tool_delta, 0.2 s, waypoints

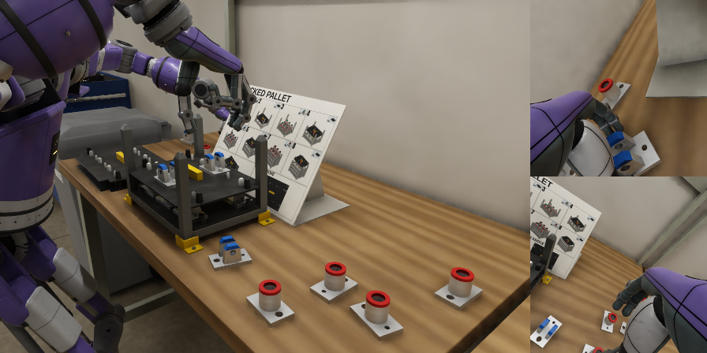R -76 145 601, -1 100 -1, 90 1 44, 54, tips 15 12 125, 24 81 126, 6 81 126, -10 40 66. L -106 419 1377, 0 100 0, -99 0 15, 58, tips 15 -10 124, 23 -83 125, 6 -83 125, -10 -40 66. Base. Camera 451, 0 36 93, 100 0 0

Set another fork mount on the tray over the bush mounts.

R500500500500500500499t500500500m500501500r500500500 L500500500500500500487t500491500i500509500m500508500r500500500 B500500500
